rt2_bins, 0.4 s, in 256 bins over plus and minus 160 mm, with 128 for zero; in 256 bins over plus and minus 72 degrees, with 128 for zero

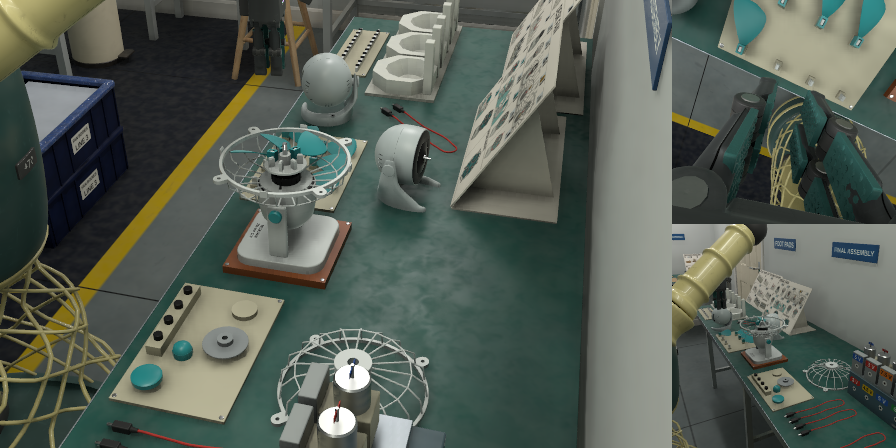R 516 368 206, -1 -1 -100, 4 -100 1, 23. Base. Camera 858 -1042 844, -13 81 -57, 99 15 -1

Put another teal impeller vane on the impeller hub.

0 117 175 99 128 128 115 203 128 128 128
